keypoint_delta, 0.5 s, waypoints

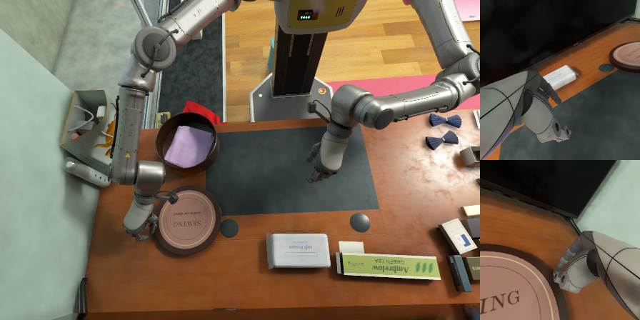R -354 833 75, -1 97 -22, -60 -19 -78, 0, tips 18 47 130, 16 71 135, 7 47 81, -10 44 71. L 161 736 248, -26 97 -1, 9 4 100, 32, tips 13 -18 134, 16 -83 136, 6 -47 80, -11 -43 72. Camera 856, -6 93 36, 100 7 0

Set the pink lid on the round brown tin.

R496503494530509534478493465t492451504i501501500m499500499r500500500 L481498491484497504487496495t500500500i500500500m500500500r500501499
